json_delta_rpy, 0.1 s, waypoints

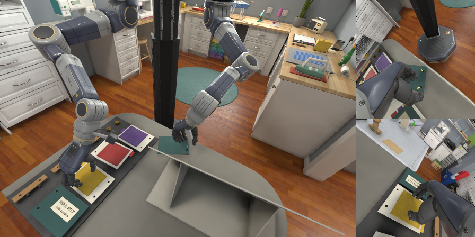R 585 -383 58, 0 0 -100, 73 -68 0, 40, tips 15 19 124, 24 75 125, 6 74 125, -10 40 66, -21 39 60. L 494 9 61, 26 16 -95, 82 49 31, 40, tips 15 -19 124, 21 -74 125, 4 -74 125, -12 -75 121, -28 -76 109. Base. Camera 901 -167 597, -70 20 -69, 21 97 7

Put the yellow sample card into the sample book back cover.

{"right": {"position": {"x": 0.1, "y": 0.2, "z": 0.1}, "thumb": {"thumb_x": 0.2, "thumb_y": 0.5, "thumb_z": -0.2}, "index": {"index_x": 0.0, "index_y": -0.1, "index_z": 0.0}, "middle": {"middle_x": 0.0, "middle_y": 0.5, "middle_z": -0.8}, "ring": {"ring_x": 0.0, "ring_y": -0.7, "ring_z": -0.5}, "little": {"little_x": 0.2, "little_y": -0.9, "little_z": -0.2}}, "left": {"position": {"x": -14.8, "y": 4.3, "z": 3.9}, "rotation": {"roll": 0.1, "pitch": 0.0, "yaw": 12.7}, "thumb": {"thumb_x": 0.0, "thumb_y": -0.1, "thumb_z": 0.0}, "index": {"index_x": 0.1, "index_y": -0.1, "index_z": -0.3}, "middle": {"middle_x": 0.0, "middle_y": -0.1, "middle_z": 0.0}, "ring": {"ring_x": 0.0, "ring_y": -0.1, "ring_z": 0.0}, "little": {"little_x": -0.5, "little_y": 0.5, "little_z": 0.5}}, "base": {"forward": 0.1, "left": 0.0, "turn_left": 0.0}}
